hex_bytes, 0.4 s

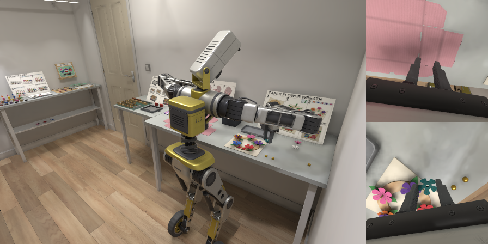R 493 602 1047, 1 100 0, 28 0 -96, 38. L 112 553 1367, 0 100 0, 72 0 -70, 27. Base. Camera 672, -2 40 91, 100 4 0

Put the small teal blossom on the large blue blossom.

404541803806800643BEE800800800800800800C01800800800
